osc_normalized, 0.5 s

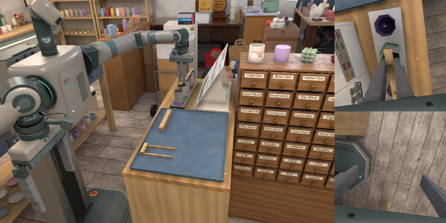R 306 -471 238, 0 0 -100, 0 -100 0, 128. L 507 484 128, 0 -1 -100, -99 14 0, 15. Camera 703 -872 715, -18 85 -50, 98 18 -6

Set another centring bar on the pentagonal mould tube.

[0.000, 0.000, 0.000, 0.000, 0.000, 0.000, -1.00, 0.000, -0.002, -0.069, 0.000, 0.000, 0.000, 1.00]
